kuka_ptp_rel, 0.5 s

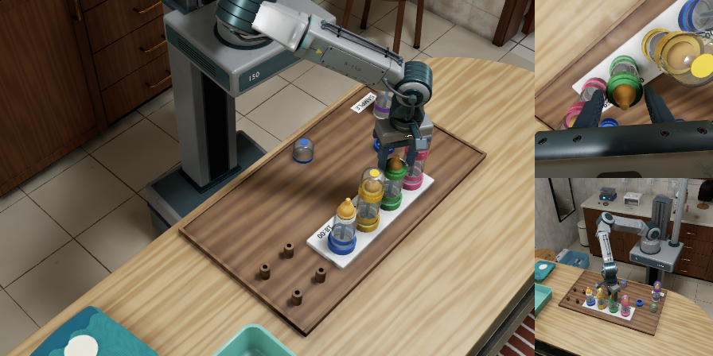R joints -135 -63 -112 95 -63 68 66, 608 -32 157, 0 0 -100, -44 -90 0, 55. Torso joints 585. Base. Camera 1181 -906 1260, -49 43 -76, 65 76 1

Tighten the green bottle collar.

PTP_REL {A1 2.08, A2 -5.95, A3 7.04, A4 0.14, A5 -6.89, A6 6.01, A7 -57.83}
